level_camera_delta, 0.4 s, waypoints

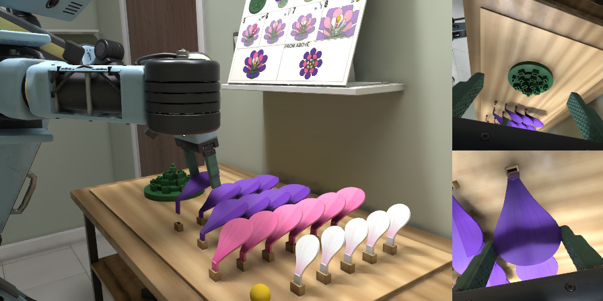R -58 238 851, 16 98 10, -53 0 85, 82. L -316 125 1240, 25 90 -36, 80 2 60, 110. Base. Camera 351, -1 21 98, 100 4 0

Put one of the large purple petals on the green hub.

R499454581501499501490 L500500500 B500500500
